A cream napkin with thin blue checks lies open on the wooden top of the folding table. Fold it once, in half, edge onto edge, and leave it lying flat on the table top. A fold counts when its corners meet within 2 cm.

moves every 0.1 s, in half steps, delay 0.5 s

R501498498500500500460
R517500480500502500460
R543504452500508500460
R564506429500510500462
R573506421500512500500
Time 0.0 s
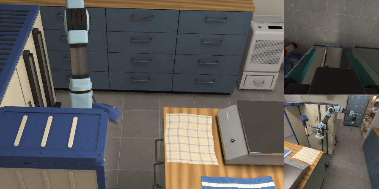C543 R419782674500600500600500498080e437707586

R575506417500512500500
R575508417500512500500
R575508417500514500500
R575508417498514499500
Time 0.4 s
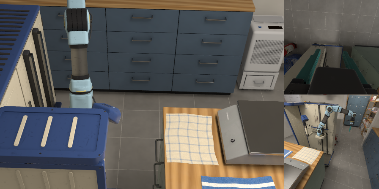C543 R427783665500600500600500494049e439703578

R575508417498514499500
R575508417498514499500
R575508417498514499500
R575510417500514500500
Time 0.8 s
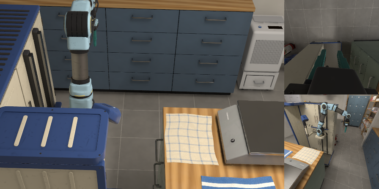C543 R443785648500600501599501484029e443697561

R575510417500514500500
R575510417498514499500
R574512419498514499500
R575512417498516499500
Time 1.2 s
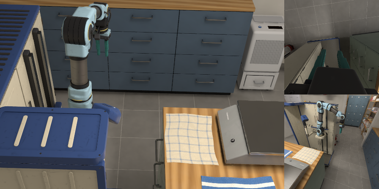C543 R460787630500600500596500474029e443695546

R575510417498516499500
R575510417499516497500
R574512419501516498500
R575514417500516500500
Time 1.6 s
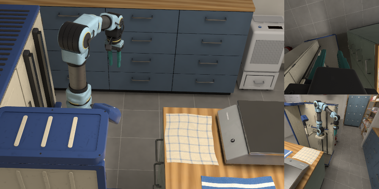C543 R476790612499600500593501464029e442694535

R575512417498516499500
R574514419498518499500
R575514420498518499500
R575514420498518499500
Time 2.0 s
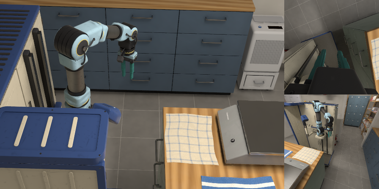C543 R492793595500600501588501453029e441694529

R574514419498520499500
R574516419498520499500
R574518419499520497500
R574518419499520497500
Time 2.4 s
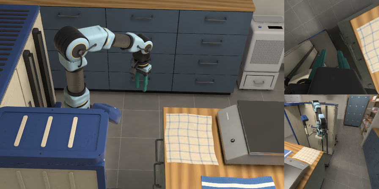C543 R508796577499600500581501442029e442694529

R575518417500522500500
R574520419500524500500
R574522419498524499500
R573522421498524499500
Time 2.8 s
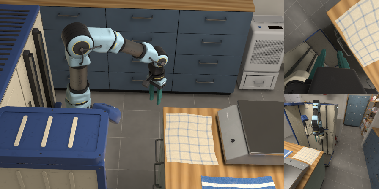C543 R523800560500600500572500430029e448694536

R571524420499526497500
R571526420501530498500e590534531
R571528420500532500500
R572532422498534499500
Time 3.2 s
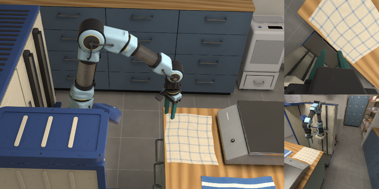C543 R540804542499600500559501419029e462697546

R567534427499536497500
R560536432501536498500
R553538442500538500500
R544538451498538499500
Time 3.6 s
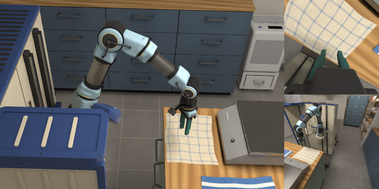C543 R555810525499600501540501408029e481704553

R534544461499532497500
R527552469501520498500
R517544480500510500500
hold
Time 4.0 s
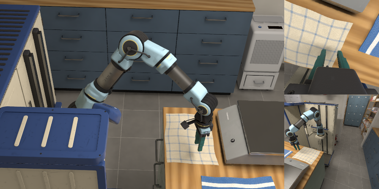C543 R569818510499600501514501401029e500714551

hold
hold
hold
hold
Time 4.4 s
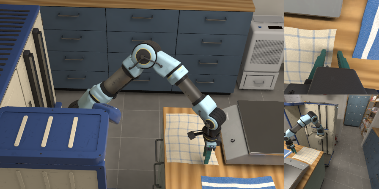C543 R575828503499600500497500400029e510723549

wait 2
R499498502
R498502504
R500506504501502498500
R500508504
R500508504
R498510504498500499500
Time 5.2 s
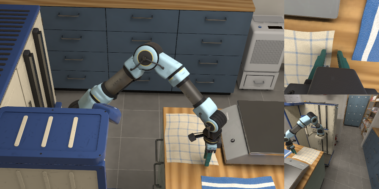C543 R575828503500600500497500400029e510722549

R499510502
R499510502
R500510500
R498510499
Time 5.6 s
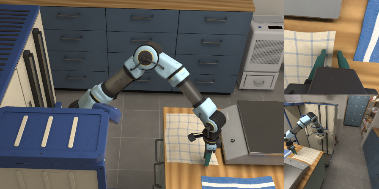C543 R575829504500600501496501400029e510723549

R498510499
R500498500
R498498499
hold
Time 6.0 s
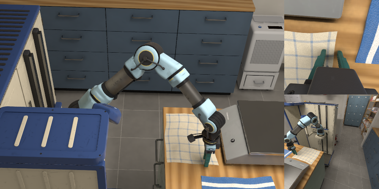C543 R575832505501600500496500400029e511724550

hold
hold
hold
R500502500
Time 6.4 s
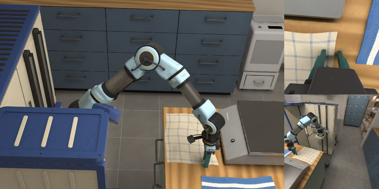C543 R575833505501600500496500400029e511724550

hold
hold
R498504499500500500470
hold
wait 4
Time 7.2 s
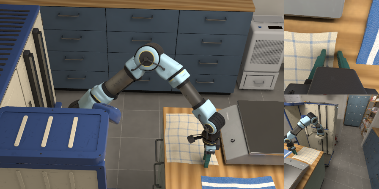C543 R575833505501600500496500400027e511724550

hold
hold
hold
hold
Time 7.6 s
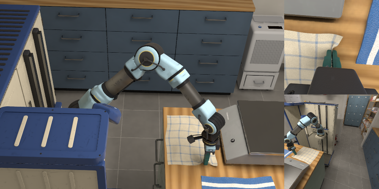C543 R575833505501600500496500400002e511724550

R495490509492500503500
R493476519482500504500
R492468529472500501500
R487470534468500501500
R484476539462500503500
R484482539462500503500
R483488541462500503500
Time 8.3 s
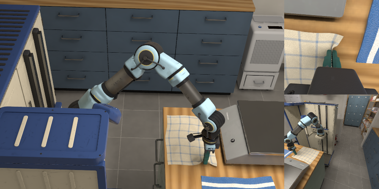C543 R574831507499600494496494400002e510723554

R482490543463500501500
R480494548462500500500
R480496548461500502500e467564611
R481502553462500503500
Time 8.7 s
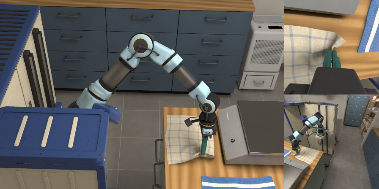C543 R571826514498595469496469405002e503724573

R481508558465500502500
R483512563470502500500
R488516566477502501500
R495516567484500501500
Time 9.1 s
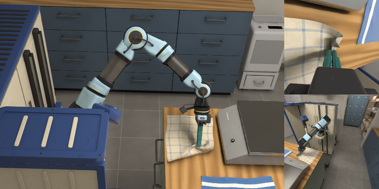C543 R567824524498583444497444417002e495733595

R498514569
R509508570497500501500
R519504568
R529502567e509530509
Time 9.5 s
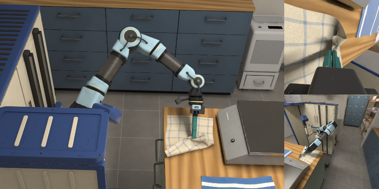C543 R564826538497569427497427431002e489748612

R536500561
R541498555
R540498548
R535498541
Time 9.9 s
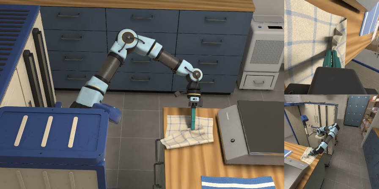C543 R566829553497566425497425434002e486754617

R526500527
R515500515
hold
hold
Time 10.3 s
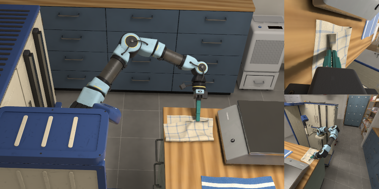C543 R574829566496566425497425434002e491761617

hold
hold
hold
hold
